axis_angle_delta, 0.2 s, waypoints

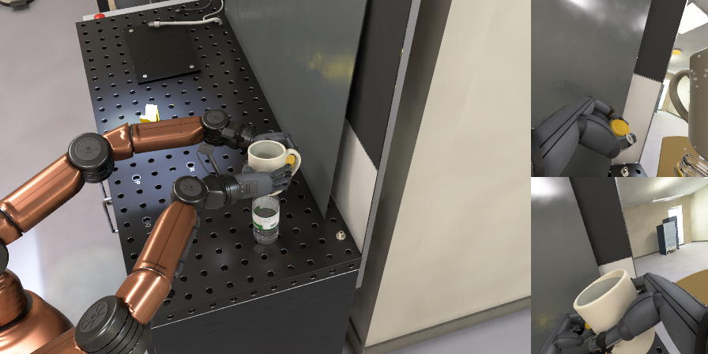R 679 115 274, 58 71 -40, 80 -59 11, 74, tips 12 -11 102, 17 77 107, 3 73 106, -11 75 103. L 755 173 195, 24 -93 -29, -94 -16 -29, 8, tips 15 -22 103, 15 -46 104, 5 -39 51, -8 -37 46. Camera 398 -735 1260, 20 63 -75, 95 -31 0

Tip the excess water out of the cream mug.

right position: -0.1 -0.2 0.1; rotation: 0.98 -0.22 0.00 1.6; gripper: 5.9; thumb: -0.1 1.7 0.3; index: 0.0 -1.2 0.1; middle: 0.1 -1.6 -0.3; ring: 0.1 -0.6 0.0
left position: 0.0 0.0 0.0; gripper: 0.0; thumb: 0.1 -2.8 -1.2; index: 0.1 1.8 -0.8; middle: 0.0 0.1 0.1; ring: 0.0 0.0 0.0
